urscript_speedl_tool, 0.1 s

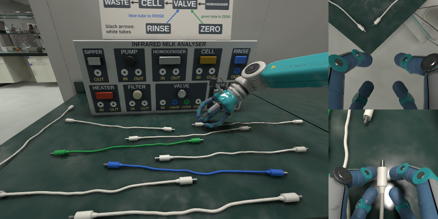R 139 244 419, -71 71 -4, 46 50 74, 25, tips 0 -20 123, 19 0 123, 0 19 123, -19 0 123. L -318 -72 137, 0 100 0, 100 0 8, 40, tips 0 27 123, 27 0 123, 0 -27 123, -27 0 123. Base. Head -5 26. Camera 270, 0 44 90, 100 0 0

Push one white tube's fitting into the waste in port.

speedl(in_tool([-0.007, 0.012, 0.019, 0.00, 0.00, 0.00]), a=5) # right
rq_move(202) # right
set_thumb([0.000, 0.000, 0.000]) # right
set_index([0.000, 0.000, 0.000]) # right
set_middle([0.000, 0.000, 0.000]) # right
set_ring([0.000, 0.000, 0.000]) # right
speedl(in_tool([0.000, 0.000, 0.000, 0.00, 0.00, 0.00]), a=5) # left
rq_move(173) # left
set_thumb([0.000, 0.000, 0.000]) # left
set_index([0.000, 0.000, 0.000]) # left
set_middle([0.000, 0.000, 0.000]) # left
set_ring([0.000, 0.000, 0.000]) # left
set_base([0.000, 0.000, 0.00])
set_head([0.00, 0.00])
